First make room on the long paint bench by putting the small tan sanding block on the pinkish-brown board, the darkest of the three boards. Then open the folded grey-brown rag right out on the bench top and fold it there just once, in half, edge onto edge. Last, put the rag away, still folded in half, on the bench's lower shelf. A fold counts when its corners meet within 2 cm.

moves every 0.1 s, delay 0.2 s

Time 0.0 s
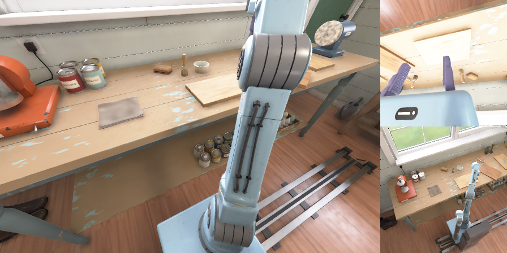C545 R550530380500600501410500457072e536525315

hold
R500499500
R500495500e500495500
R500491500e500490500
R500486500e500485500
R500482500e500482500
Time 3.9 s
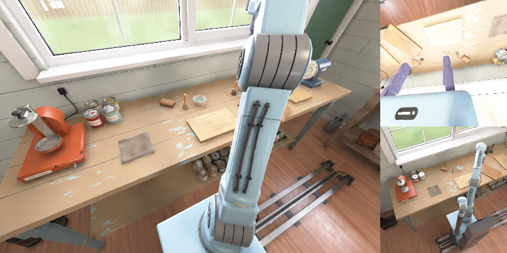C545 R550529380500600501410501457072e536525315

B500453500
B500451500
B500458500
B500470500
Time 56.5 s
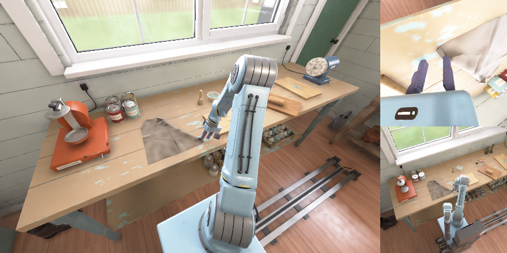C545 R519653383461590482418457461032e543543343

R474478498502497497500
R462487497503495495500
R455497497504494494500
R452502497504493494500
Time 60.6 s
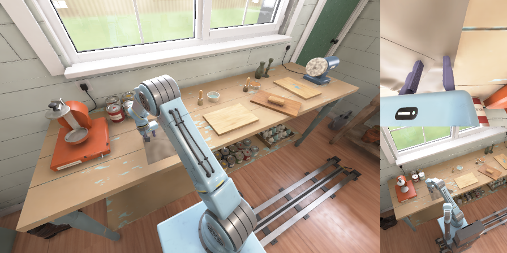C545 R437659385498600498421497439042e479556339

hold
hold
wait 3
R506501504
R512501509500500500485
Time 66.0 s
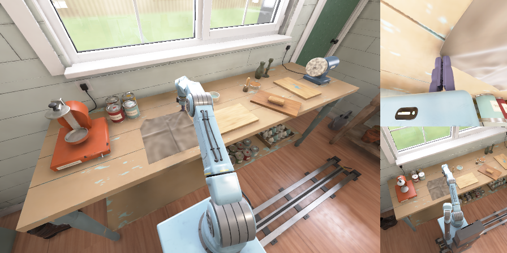C545 R488655451498600505467504406002e510587372

R499475502500501500534
R492474496500505500500
R483479491499509500500
R475487486499514500500
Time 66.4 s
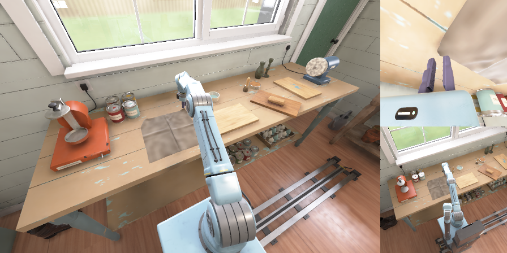C545 R489648452498600505466504406022e510588372

R472496484499518500500
R469500483499519500500
R468500483499519500500
R469500484499518500500
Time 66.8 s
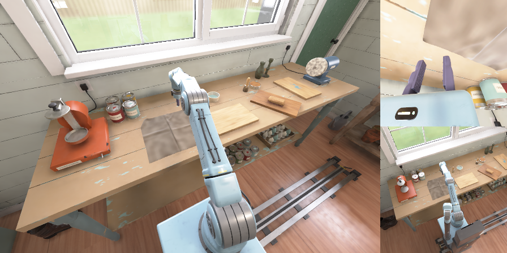C545 R479642447498600504448502414037e504581368

R469500483499518500503
R469500484499519500500
R469500483500519500500
R468500483500519500500
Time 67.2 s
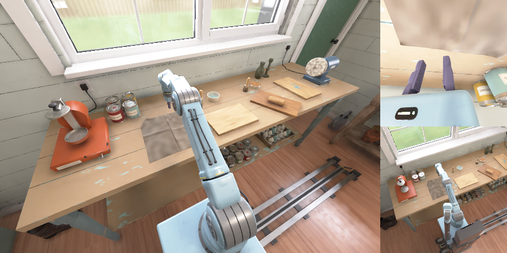C545 R466642440499600503427501432039e496578364

R469500483499519499500
R469500484499519500500
R469501484499519500500
R468500483499518500500
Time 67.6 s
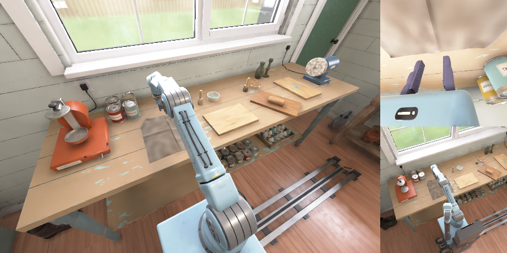C545 R450642432500600502409501459040e485577358

R468500483499518500500
R468500483499519500500
R469500484499519500503
R471500485499517500503
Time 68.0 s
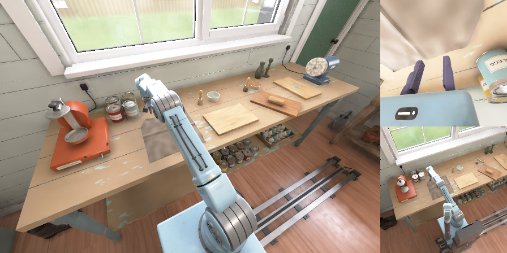C545 R438642425500600501402500483040e479578355

R475500486500515500500
R481500490500511500500
R487500494500508500500
R494501497
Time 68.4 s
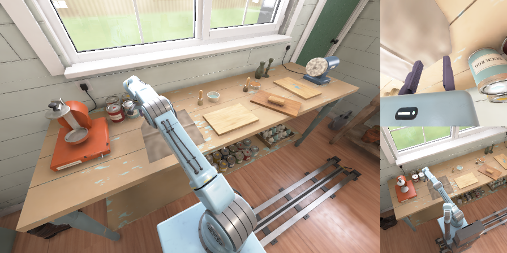C545 R426642419500600500400500509043e471582351

hold
hold
hold
hold
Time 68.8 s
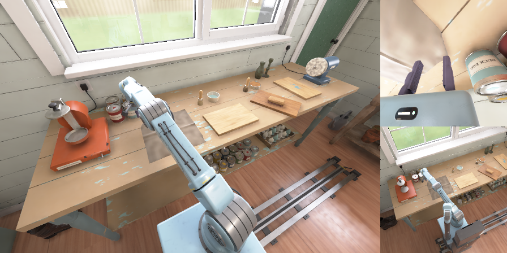C545 R422642417500600500401500516043e469583351

hold
R501500501
hold
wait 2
R497509502
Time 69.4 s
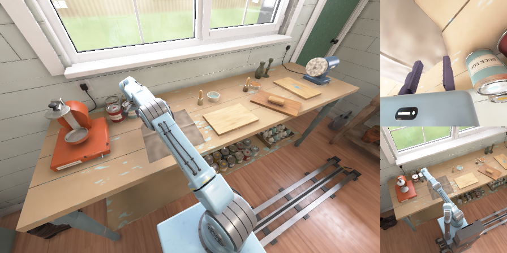C545 R423642417500600500401500516043e469583351

R494518503500499500500
R492524504499498499500
R492524504
R494522504500499499500
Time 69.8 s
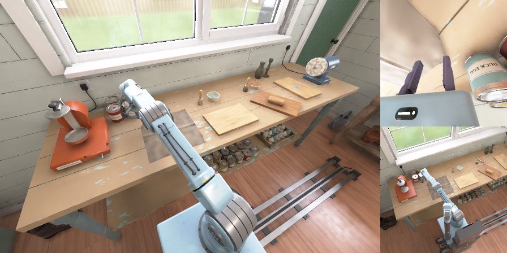C545 R421647418500600500401500515043e468587352

R496518502
R498513501
R499511500
R500506500
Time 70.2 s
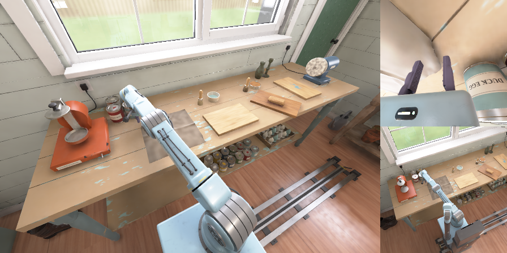C545 R419656419502600500401502513043e466598354

R500502500
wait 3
R500501500
hold
R500502500
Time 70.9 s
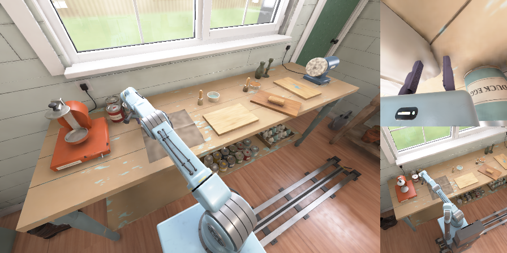C545 R419658419501600500401501514043e466600354

hold
R500502500
R500502500
R500502500
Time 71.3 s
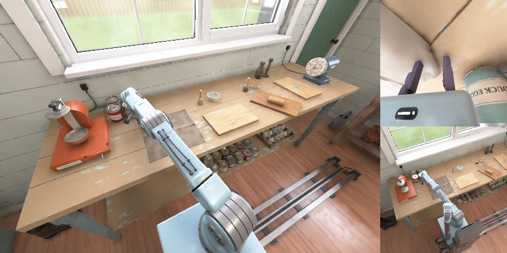C545 R419659419501600500401501514043e466600354

R500502500
hold
R500502500
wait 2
R508502499
R516502498500500500484
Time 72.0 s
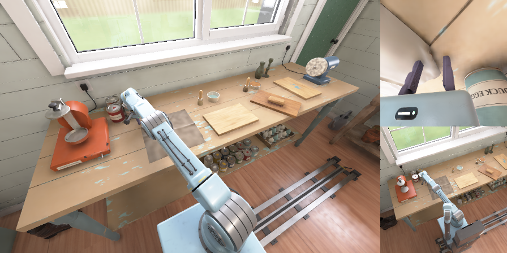C545 R419660420502600500401502513043e466600355

R520502497
R518502497
R510502498
R503502500
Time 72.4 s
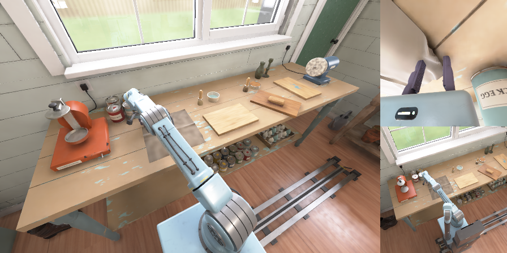C545 R425660419502600500401502514028e469589353

hold
R501502501500500501486
hold
hold
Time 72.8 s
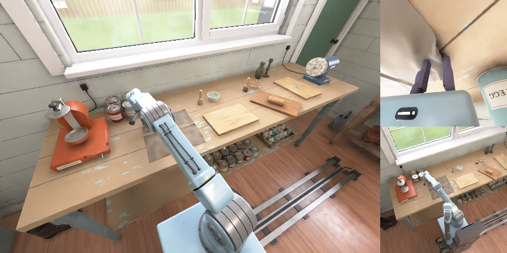C545 R427660418502600500401502513026e469588353

hold
R499502500500500500487
hold
R498501500
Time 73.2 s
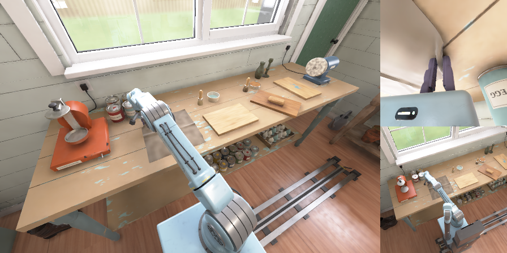C545 R427659418501600500401501514011e469587353

hold
hold
hold
R506493499500500502500
R514484498500500504500
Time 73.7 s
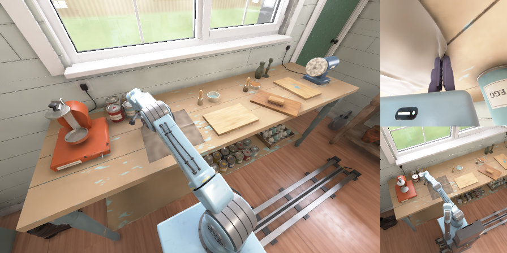C545 R427659418502600500401502514003e469587353

R522475498501500506500
R525474497501500508500
R531483496501500511500
R535495495502500512500
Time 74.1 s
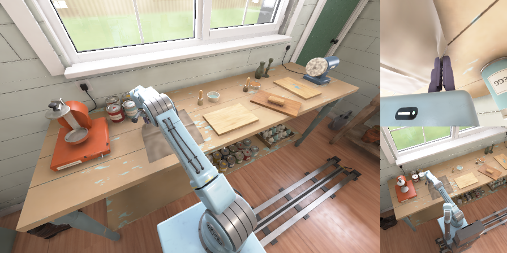C545 R434652417495600501401495513003e478572351

R532509495502500511500
R525517496501500509500
R517517498500500506500
R512512498500500503500
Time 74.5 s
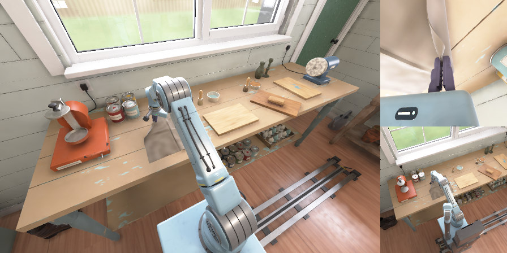C545 R446651416480598503403480513003e489562351

hold
R501501500500500501500
hold
hold
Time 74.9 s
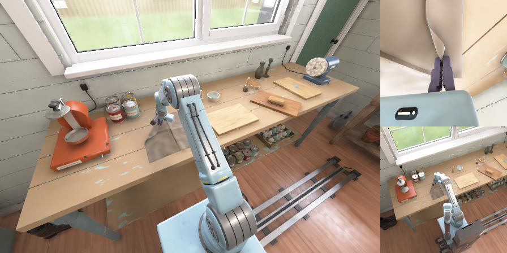C545 R451656415475597503404474513003e495561353

R500500500500500500513
hold
R502498500500500500518
R503496499
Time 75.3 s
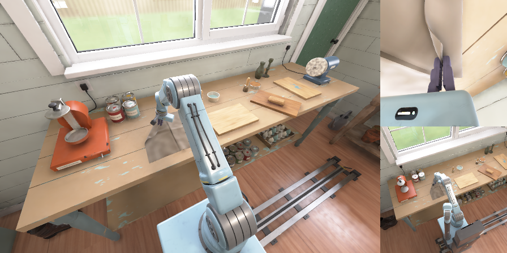C545 R451656415474596503404474513006e495561353

R505494499500500500507
R505488499
R505481500500500500506
R502474500500500499500
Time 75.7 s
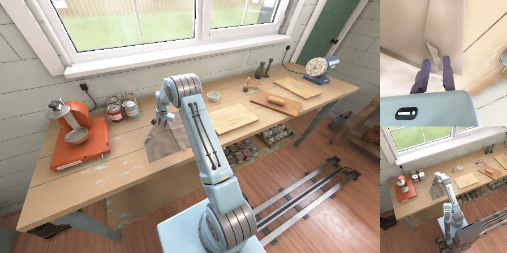C545 R453655415474596503404474513030e496560353

R499474501500500497503
R498484500499500493500
R499497500498500488500
R500504501498500486500
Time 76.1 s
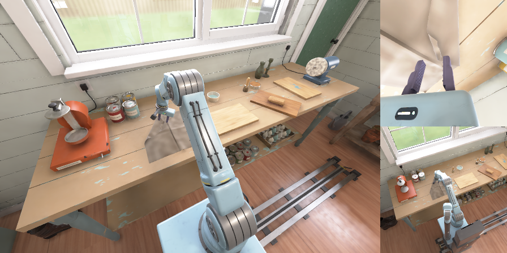C545 R454645415476597504404475513039e497555349

R500504500499500487503
R501503500499500490500
R500502500499500494500
R500501500499500497500
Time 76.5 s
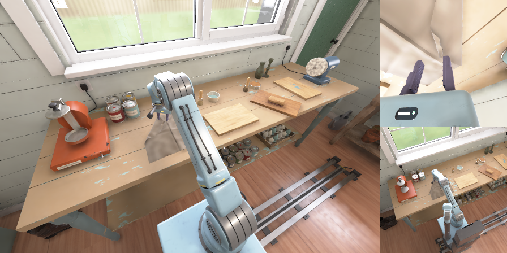C545 R454644414494600501401494513042e488559348

hold
hold
hold
R494511504500501501495
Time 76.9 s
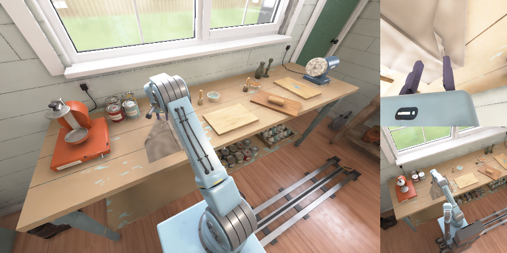C545 R454645414500600500401500514042e486560348

R488521508501503502492
R487525509501503502500
R490521506500502501500
R494518504500501501500
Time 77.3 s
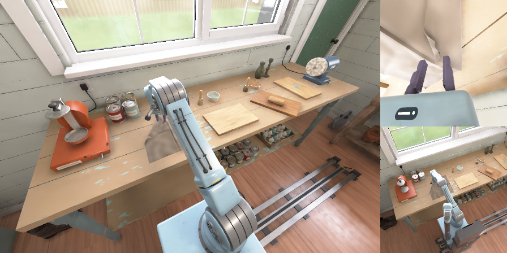C545 R450651416498600500401498516034e484564349

R498515501
R500508500
hold
hold
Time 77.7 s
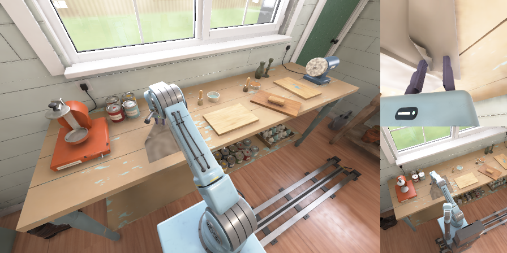C545 R448658418497600500402497517034e482570353

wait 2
R500501500
R500502500
hold
R500502500
hold
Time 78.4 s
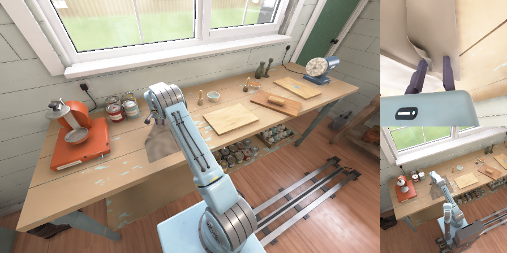C545 R448659418497600501402497517034e482571353

hold
hold
R500501500
R500502500
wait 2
R506501499
R511501497500500500489
R514501497
